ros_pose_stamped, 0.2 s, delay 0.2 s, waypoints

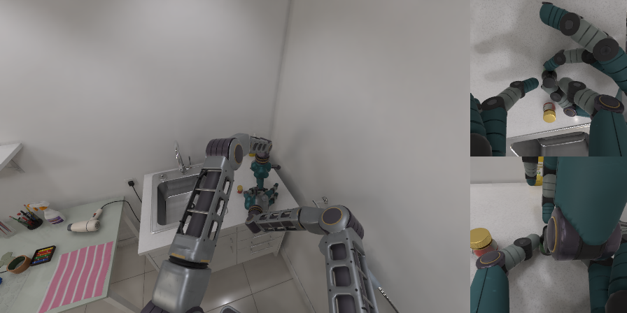R 868 287 36, 90 28 -34, 34 -93 13, 31, tips 0 -32 231, 37 125 232, 0 28 233, -37 124 232. L 876 292 78, 3 1 -100, -90 -44 -3, 42, tips 0 37 232, 37 -164 207, 0 -34 234, -37 -161 210. Camera 55 42 1057, 67 35 -65, 46 -89 0
right_pose: {position: {x: 0.8678, y: 0.2873, z: 0.0359}, orientation: {x: -0.799, y: -0.177, z: -0.573, w: 0.047}}
right_gripper: {position: 0.0313}
right_thumb: {thumb_x: 0.0000, thumb_y: -0.0316, thumb_z: 0.2310}
right_index: {index_x: 0.0368, index_y: 0.1247, index_z: 0.2319}
right_middle: {middle_x: 0.0000, middle_y: 0.0280, middle_z: 0.2331}
right_ring: {ring_x: -0.0368, ring_y: 0.1237, ring_z: 0.2325}
left_pose: {position: {x: 0.8762, y: 0.2918, z: 0.0784}, orientation: {x: -0.847, y: 0.531, z: -0.008, w: 0.013}}
left_gripper: {position: 0.0421}
left_thumb: {thumb_x: 0.0000, thumb_y: 0.0368, thumb_z: 0.2316}
left_index: {index_x: 0.0368, index_y: -0.1644, index_z: 0.2066}
left_middle: {middle_x: 0.0000, middle_y: -0.0336, middle_z: 0.2339}
left_ring: {ring_x: -0.0368, ring_y: -0.1607, ring_z: 0.2098}

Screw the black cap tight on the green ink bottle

right_pose: {position: {x: 0.8680, y: 0.2878, z: 0.0361}, orientation: {x: -0.799, y: -0.178, z: -0.573, w: 0.046}}
right_gripper: {position: 0.0166}
right_thumb: {thumb_x: 0.0000, thumb_y: -0.0072, thumb_z: 0.2221}
right_index: {index_x: 0.0369, index_y: 0.1242, index_z: 0.2321}
right_middle: {middle_x: 0.0000, middle_y: -0.0055, middle_z: 0.2191}
right_ring: {ring_x: -0.0369, ring_y: 0.1238, ring_z: 0.2324}
left_pose: {position: {x: 0.8762, y: 0.2926, z: 0.0784}, orientation: {x: -0.965, y: 0.261, z: -0.004, w: 0.017}}
left_gripper: {position: 0.0326}
left_thumb: {thumb_x: 0.0000, thumb_y: 0.0288, thumb_z: 0.2315}
left_index: {index_x: 0.0369, index_y: -0.1640, index_z: 0.2070}
left_middle: {middle_x: 0.0000, middle_y: -0.0267, middle_z: 0.2339}
left_ring: {ring_x: -0.0369, ring_y: -0.1637, ring_z: 0.2067}
